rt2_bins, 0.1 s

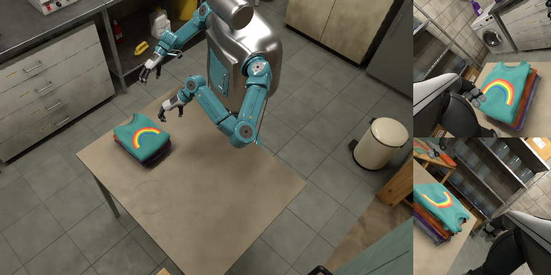R 462 -113 192, 25 8 -97, 91 32 26, 70, tips 15 5 125, 21 89 126, 4 89 125. L 467 176 224, 0 0 -100, -98 18 0, 55, tips 15 -11 124, 21 -82 125, 4 -82 125. Base. Camera 766 1062 1381, -27 -51 -82, -90 44 2

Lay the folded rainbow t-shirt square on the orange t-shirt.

1 128 128 128 128 128 128 71 128 128 128 128 128 128 128 128 128 128 128 128 128 128 128 108 128 128 128 128 128 128 128 128 128 128 128 128
